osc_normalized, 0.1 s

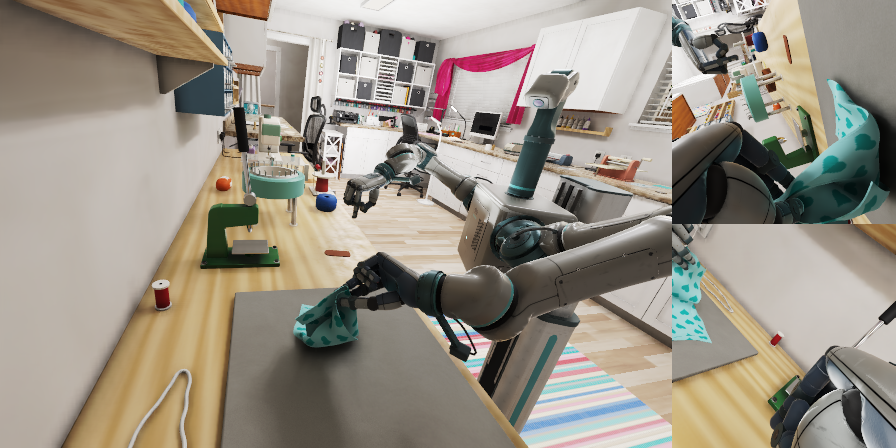R 468 56 145, 21 22 -95, 68 67 30, 0, tips 21 44 80, 18 49 119, 6 36 87, -8 31 78, -20 32 71. L 433 421 127, 89 18 -41, -22 98 -4, 0, tips 17 -42 123, 24 -60 122, 6 -55 125, -8 -29 64, -17 -31 56. Camera 402 848 431, 13 -92 -37, -98 -19 11

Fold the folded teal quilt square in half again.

[0.000, 0.000, 0.000, 0.000, 0.000, 0.000, 1.00, 0.000, 0.000, 0.000, 0.000, 0.000, 0.000, 0.000, 0.000, 0.000, 0.000, 0.000, 0.000, 0.000, 0.000, 0.000, -0.002, 0.024, 0.009, -0.086, 0.031, 0.060, 1.00, 0.000, 0.000, 0.000, 0.000, 0.000, 0.000, 0.000, 0.000, 0.000, 0.000, 0.000, 0.000, 0.000, 0.000, 0.000]
